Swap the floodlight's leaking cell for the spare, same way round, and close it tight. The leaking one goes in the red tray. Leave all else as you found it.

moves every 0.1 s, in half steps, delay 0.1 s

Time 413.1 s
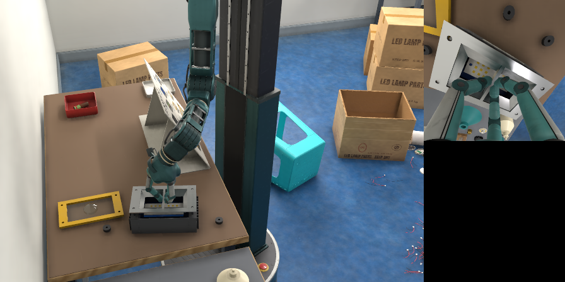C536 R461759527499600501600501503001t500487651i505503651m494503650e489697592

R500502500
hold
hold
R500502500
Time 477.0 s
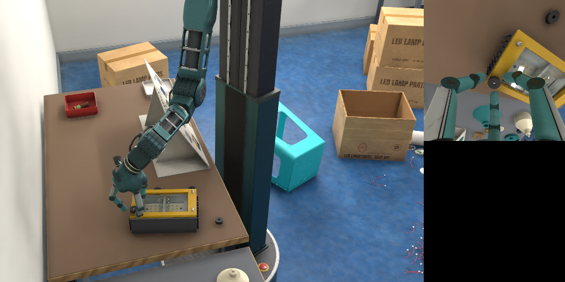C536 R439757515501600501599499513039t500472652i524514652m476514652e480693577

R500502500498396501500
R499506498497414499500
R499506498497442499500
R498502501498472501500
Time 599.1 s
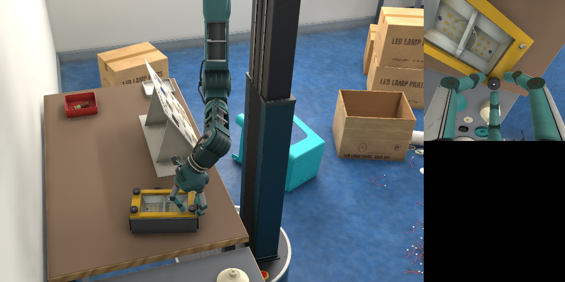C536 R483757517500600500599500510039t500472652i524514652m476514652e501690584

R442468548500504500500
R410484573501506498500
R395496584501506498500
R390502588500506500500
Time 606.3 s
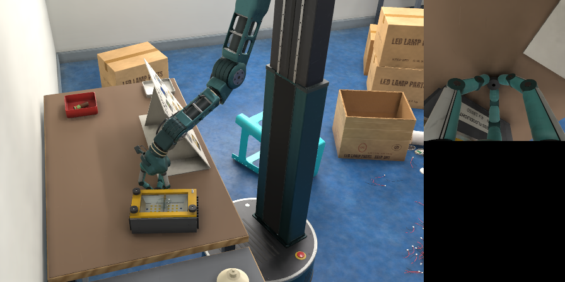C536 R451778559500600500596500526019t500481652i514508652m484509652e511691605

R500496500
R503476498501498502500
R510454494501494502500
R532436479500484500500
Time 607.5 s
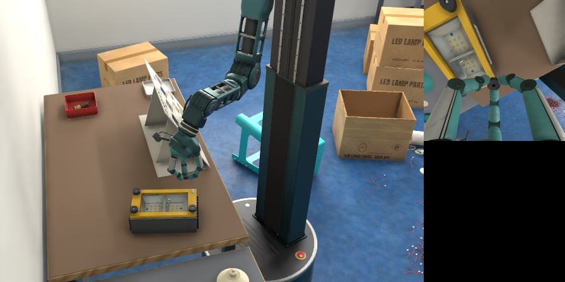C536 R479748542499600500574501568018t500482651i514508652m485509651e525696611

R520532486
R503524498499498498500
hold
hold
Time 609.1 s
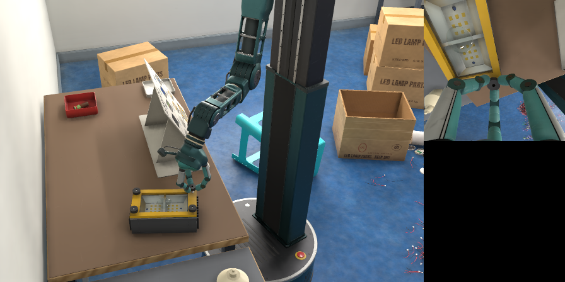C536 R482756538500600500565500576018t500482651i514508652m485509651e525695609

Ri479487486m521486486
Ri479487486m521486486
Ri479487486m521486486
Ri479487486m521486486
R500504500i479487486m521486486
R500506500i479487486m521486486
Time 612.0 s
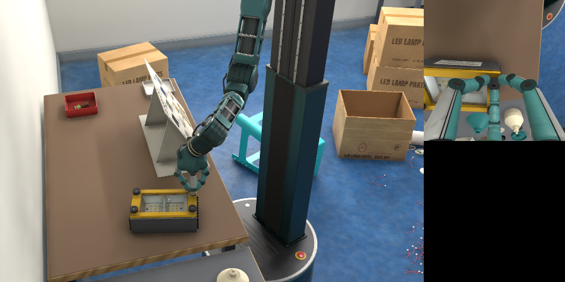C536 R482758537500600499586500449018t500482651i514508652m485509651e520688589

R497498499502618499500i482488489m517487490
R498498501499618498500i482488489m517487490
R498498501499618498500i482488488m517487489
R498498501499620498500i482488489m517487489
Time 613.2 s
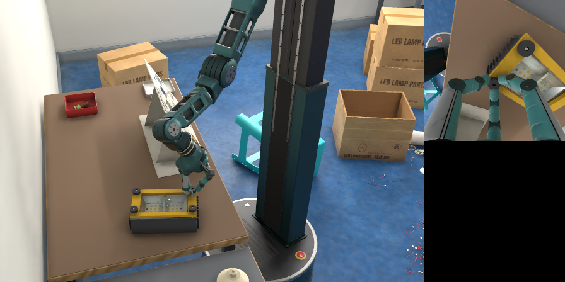C536 R482758537499600501400499494018t500482652i515508652m485509652e503680586

R501500502497620499500i482488488m516487489
R501498502497620499500i482488488m517487489
R502498503497620502500i482488489m517487489
R501498502497618502500i482488489m516487489
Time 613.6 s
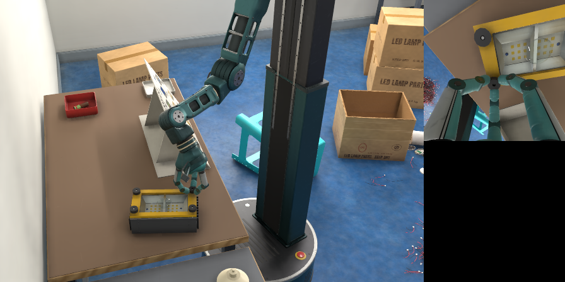C536 R482758537500600502430499571018t500482652i515508652m485509652e511690599

R501498502497616502500i482488489m516487489
R501500502497610502500i482488488m516487489
R501500502497592502500i482488488m516487489
R502500499497570502500i482488489m516487490
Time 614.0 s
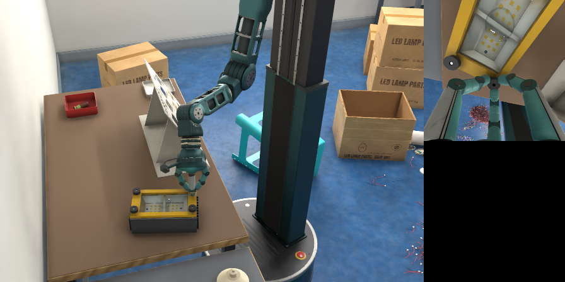C536 R482758537500600501505499600018t500482652i514508652m485509652e521694608

R502500499498538501500i482488489m516487490
Ri482488489m516487489
R500500500498502501500i482488488m516487489
Ri482488488m516487489
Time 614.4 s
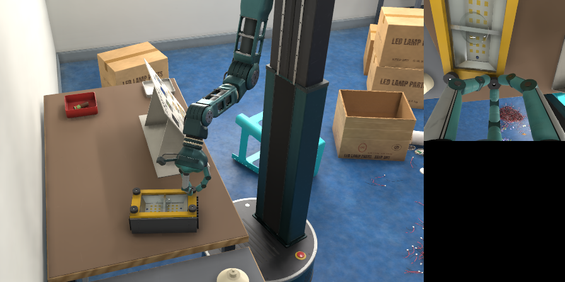C536 R482758537500600500536500593018t500482652i515508652m485509652e523695609

Ri482488489m516487490
Rt500509496i488492494m511491494
R500500500500498500500t500502499i497498499m503498499
R500500500500490500500t500499500i501500500m499500500
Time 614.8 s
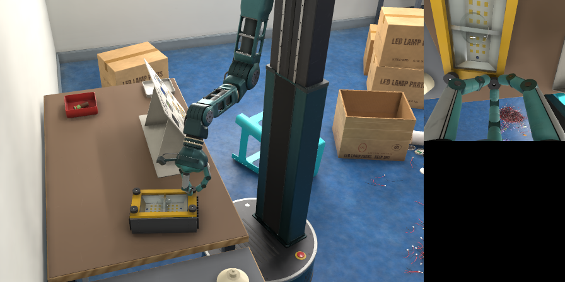C536 R482758537500600500536500593019t500482652i515509652m484509652e524695610

R500500500500474500500t500499500m499501500
R501500502502452499500t500498500i501501500m499501500
R501498502502426499500t500498500i502501500m498501500
R500496500500404500500t500493500i507504500m494503500
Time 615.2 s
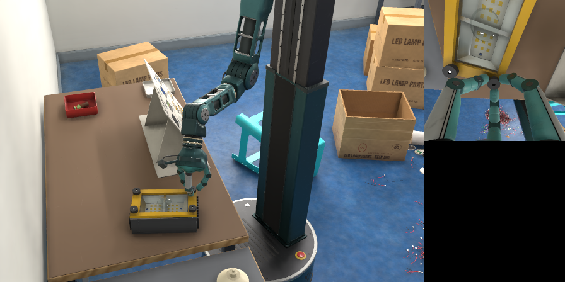C536 R482757538500600501512499599024t500478652i517510653m483510652e522695609

R499494498500390500500t500492500i508505500m494504500
R499496498500384500500t500495500i506503500
R497498499499382498500
R497500499499382498500
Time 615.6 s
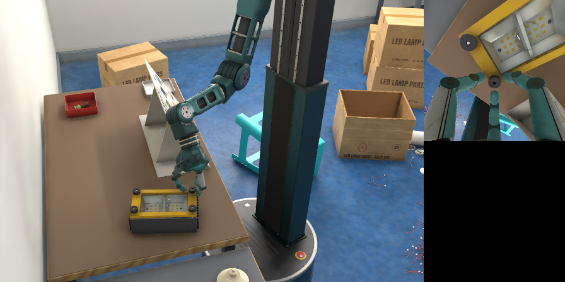C536 R482757538499600500438499578039t500471652i524514653m477513652e515692603

R497500499502382499500
R499500498503382501500
R499498498502382499500m499500500
R500498500502382499500
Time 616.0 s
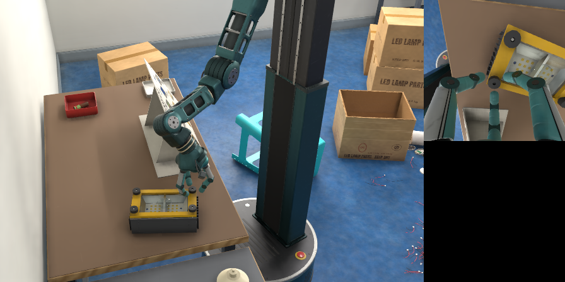C536 R482757537499600500400499505040t500471652i525514653m476514652e505683590

R500498500502382499500
R500500500501384502500
R500500500501382502500
R502500499501382502500
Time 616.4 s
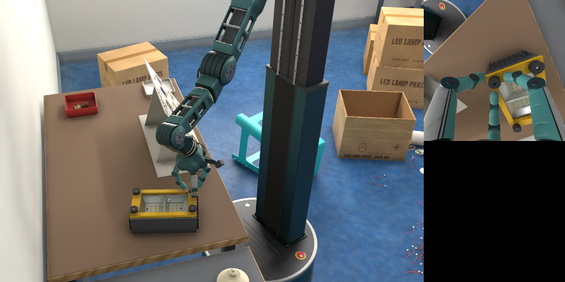C536 R482757537500600499430499428040t500471652i525514653m476514652e502673577

R502498499501382502500
R500498500501382502500
R500500500501382502500
R500502500501382502500
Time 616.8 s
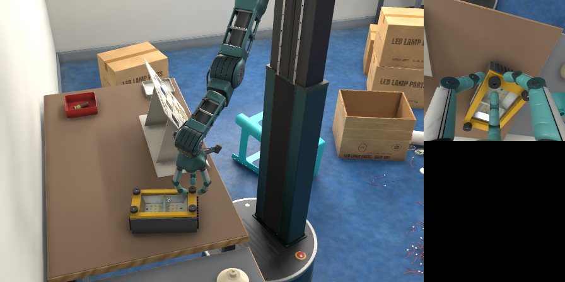C536 R482757537500600500508500400040t500471652i525514653m476514652e509675575

R502502499501382502500
R502500499498382501500
R501500502498382501500
R501500502498384501500
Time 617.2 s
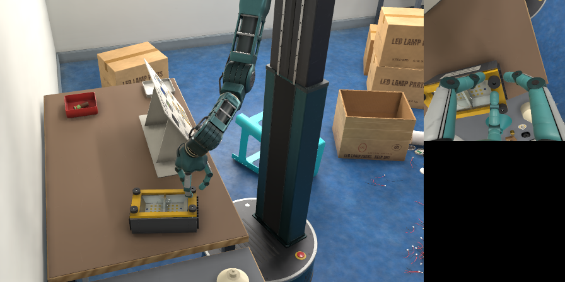C536 R482757537501600500580499441040t500471652i525514653m476514652e518685585

R501500502498384501500
R500500500498382501500
R498502501498384501500
R500502500498390501500
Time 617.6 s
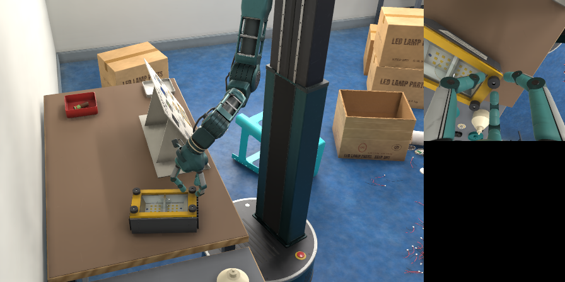C536 R482757537500600501598500521040t500471652i525514653m476514652e524693600

R500502500498404501500
R500504500497422499500
R497504499497452499500
hold
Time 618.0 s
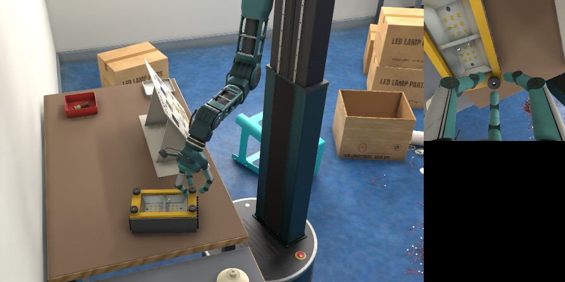C536 R482757537500600500566500575040t500471652i525514653m476514652e525695608

R500500500
hold
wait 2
Rt500504500i495497500m504498500
hold
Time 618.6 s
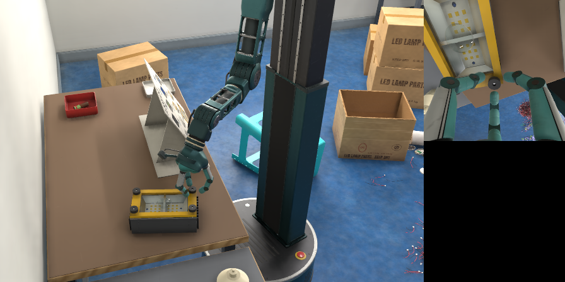C536 R482757537500600500563500577040t500471652i525514653m476514652e525695609

Rt500504500i495497500m504498500
Rt500504500i495497499m504498500
Rt500504500i495497500m504498500
Rt500504500i496497500m504498500
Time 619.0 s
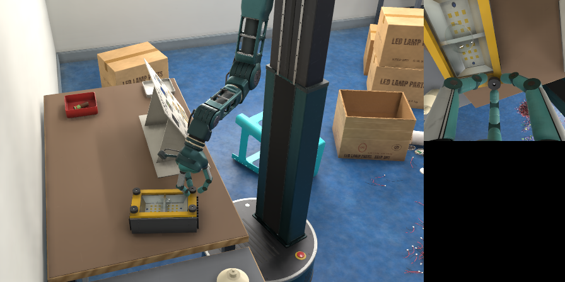C536 R482758537500600500563500577029t500477652i519511653m480512652e525695609

Rt500504500i498499500m504498500
Rt500504500i500500499m504498500
R500502500500508500500t500502499i495497498m504498498
R500502500500526500500t500508496i487492493m511494494
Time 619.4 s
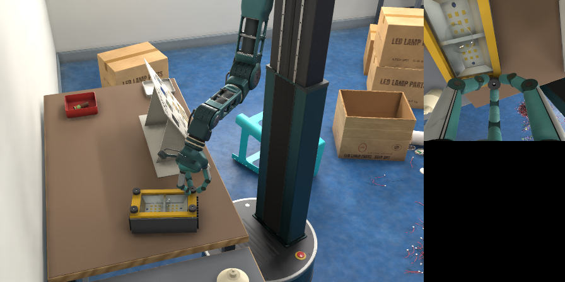C536 R482757537500600500563500577022t500480653i517510653m483510653e525695609

R501500502502552499500t500510495i483490492m514492492
R500498500502580499500i485491492
R500498500500600500500t500510495m514492492
R502498499501612502500t500512494i484491491m516491491
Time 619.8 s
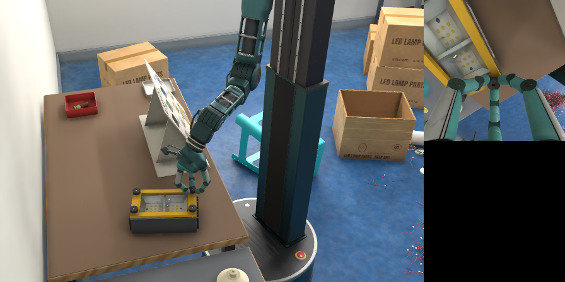C536 R482758538501600500586499551019t500481652i514508652m484509652e525695606

R500498500501618502500t500513493i482490489m518490489
R499498498500618500500t500514493i481489488m519489488
R499498498500618500500
R499498498500618500500m519489489
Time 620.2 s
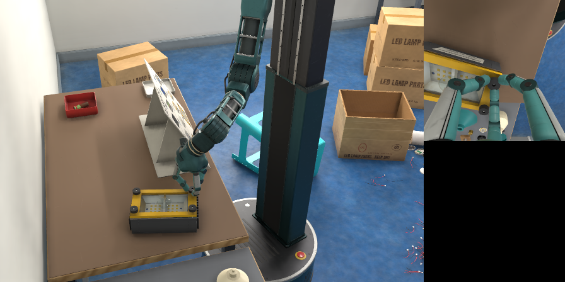C536 R482758537500600500596500471018t500482651i514508652m484509652e522690594

R500498500500618500500
R500498500500618500500
R498498501501618497500
R498498501501618497500
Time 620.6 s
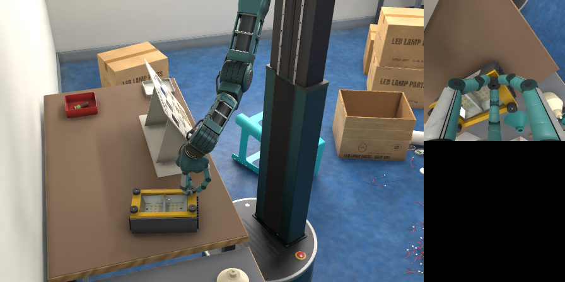C536 R482758537499600499542500409018t500482651i514508652m484509652e515680580

R498498501499620498500
R498498501499620498500
R498498501499618498500
R499498503499618498500
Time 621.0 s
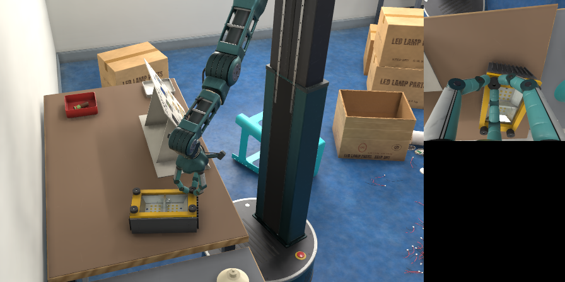C536 R482758537499600500459500409018t500482651i515508652m484509652e504671573

R499500503499620498500
R499500503497620499500
R499500503497620499500
R499500503497620499500
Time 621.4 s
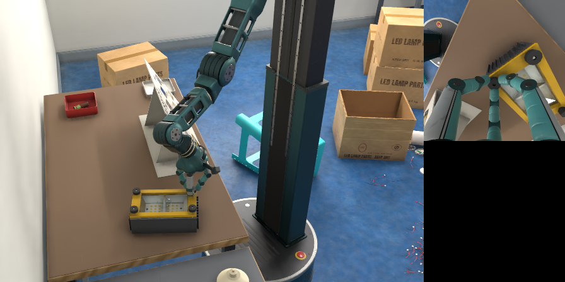C536 R482758537499600501404500471018t500482651i515509652m485509652e502677582

R501500502497618499500
R501500502498618501500
R501500502498620501500
R501500502497620502500
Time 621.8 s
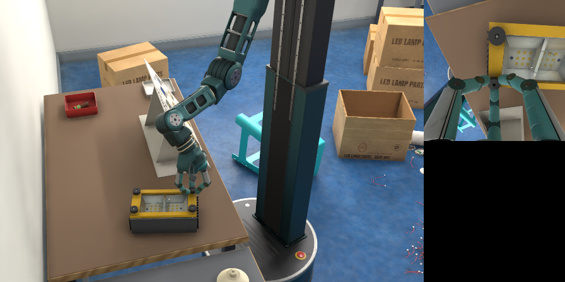C536 R482758537500600502415499552018t500482651i515509652m485509652e508687596

R501500502497620502500
R501500502497618502500
R501500502497612502500
R501500502497594502500
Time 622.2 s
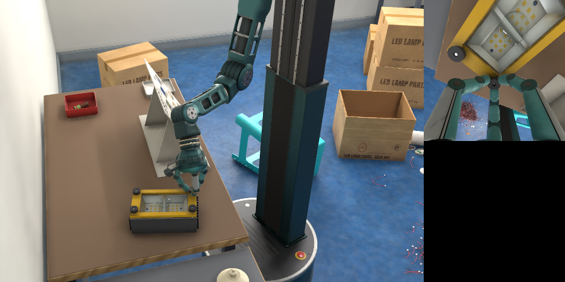C536 R482758537501600502483499599018t500482651i515509652m485509652e518694606

R501500502498574504500
R500500500499542503500
hold
R500500500498502501500
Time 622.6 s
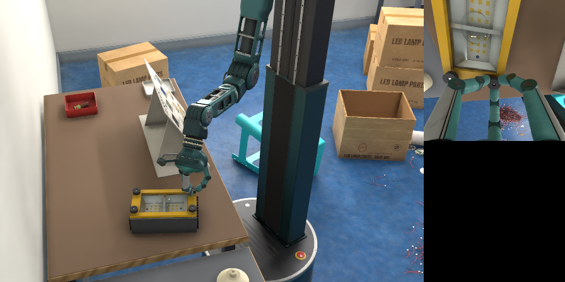C536 R482758537500600501535499594018t500482651i515508652m485509652e523695609

Rt500509496i486492493m513493493
Rm513493493
Rt500506497i490494495m509495495
R500502500500498500500t500502499i497498499m503498499
R500502500500492500500t500499500i500500499m499500500
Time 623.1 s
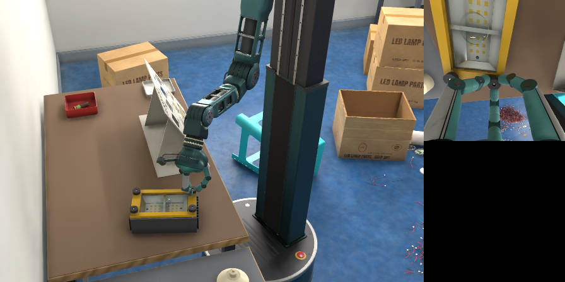C536 R482758537500600500536500593019t500482651i515509652m484509652e523695610

R500500500500476500500t500499500i501500500
R501500502500456500500t500498500i501501500m499501500
R501498502500428500500t500498500i502501500m498501500
R500496500500404500500t500494500i507504500m494503500
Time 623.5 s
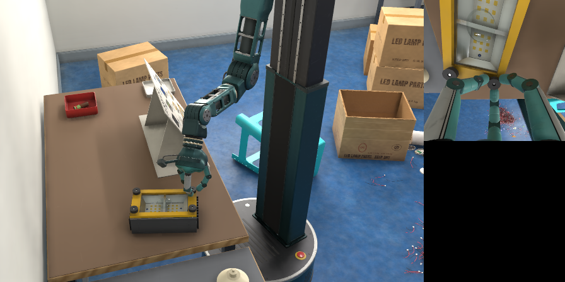C536 R482758537500600500520500598023t500479652i517510652m483510652e522695609

R499494498500390500500t500492500i507504500m494504500
R497496499500384500500t500494500
R497498499500382500500t500498500m497502500
R496500498502382499500
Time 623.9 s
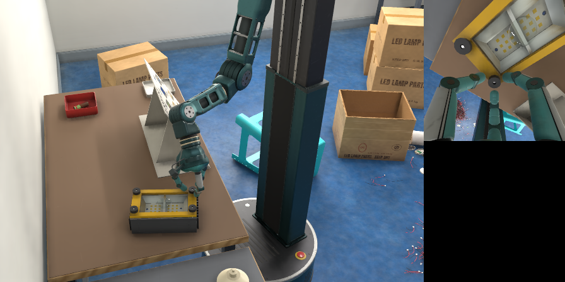C536 R482757538499600500448499585038t500471652i523514653m477513652e515692604

R499500498502382499500t500501501
R499498498502382499500
R500498500502384499500
R499498498502382499500
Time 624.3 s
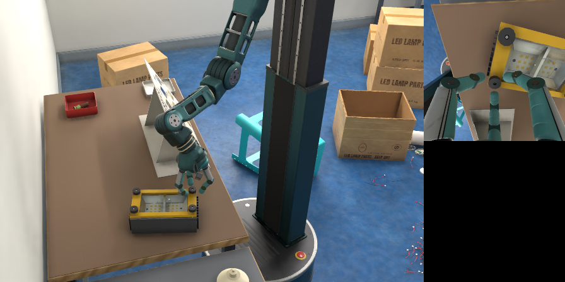C536 R482757537499600499401499517040t500472653i524514653m476514652e505684591

R500500500502382499500
R500498500503384501500
R502498499501382502500
R501498497500382500500
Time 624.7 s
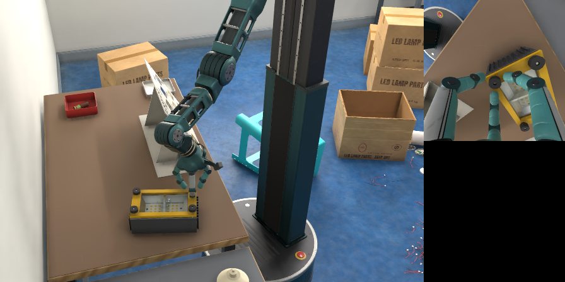C536 R482757538500600500422500437039t500472653i524514653m476514652e502673577

R500500500501382502500
R500500500501384502500
R502500499501382502500
R502500499501382502500
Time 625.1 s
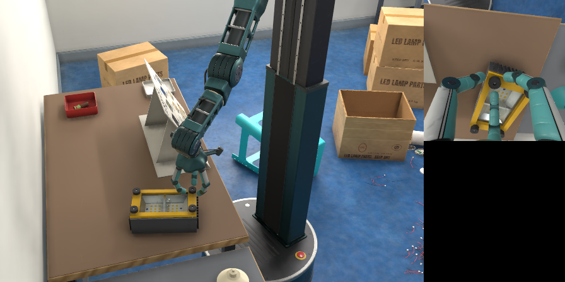C536 R482757537500600500495500400039t500472653i524514653m476514652e508674575

R501500502499382503500
R501502502498382501500
R500500500500382500500
R500500500500382500500
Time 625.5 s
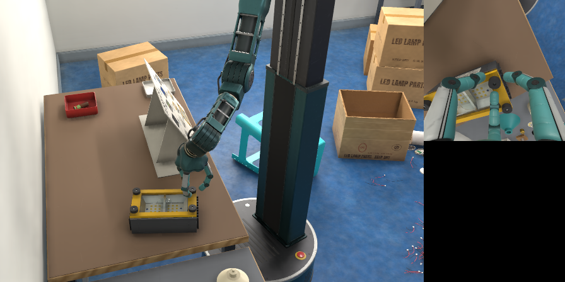C536 R482757537501600500572500431039t500472653i524514653m476514652e518685585

R501500502498382501500
R501502502498384501500
R500500500498386501500
R500500500497388499500
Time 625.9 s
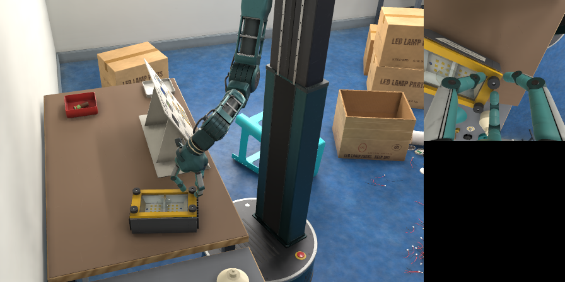C536 R482757537501600501600499508039t500472653i524514653m476514652e524692599

R500502500497400499500
R500506500497420499500
R499506498498450501500
R497502499498480501500
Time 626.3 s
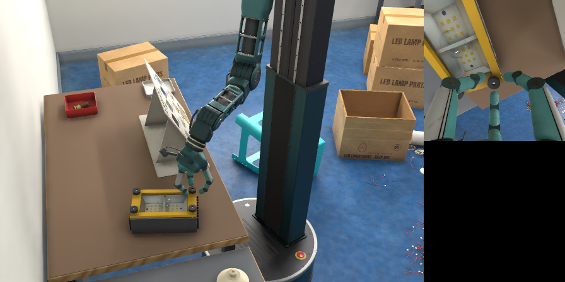C536 R482758537500600501570499571039t500472653i524514653m476514652e525695608

R500500500
hold
hold
hold
